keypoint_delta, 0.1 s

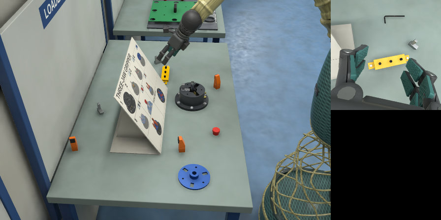R 5 811 1385, -44 86 26, 50 0 86, 80. Base. Camera 944, 0 63 77, 100 0 0

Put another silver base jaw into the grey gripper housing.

R478508538497499525520499509
